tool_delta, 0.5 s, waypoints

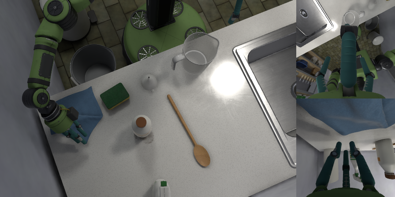R -234 1095 95, 47 74 -47, 39 30 87, 25. L 220 732 419, 0 100 0, -92 0 -39, 102. Camera 2055, 0 98 21, 100 0 0

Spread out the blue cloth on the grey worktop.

R516508520500500500511 L500500500
